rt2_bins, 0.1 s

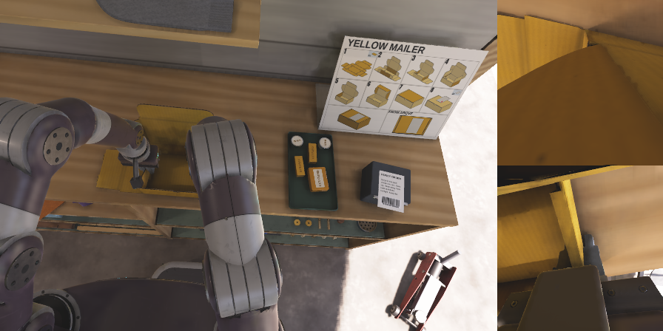R 435 -93 15, 0 -3 -100, 0 -100 3, 14. L 455 112 24, 1 0 -100, 1 -100 0, 6. Base. Camera 160 -134 844, 37 -6 -93, 5 -100 8

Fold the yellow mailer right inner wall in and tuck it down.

0 127 128 130 131 128 127 244 128 128 128 128 128 128 173 128 128 128
